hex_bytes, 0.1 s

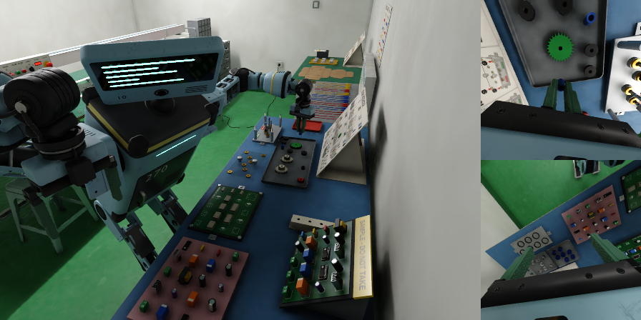R -280 337 406, 0 100 0, 58 0 81, 110. L 280 612 1321, 0 100 0, -76 0 65, 14. Base. Camera 682, -1 51 86, 100 2 0

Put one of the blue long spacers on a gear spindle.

80080080080080080000082F85D706800800800FFF800800800
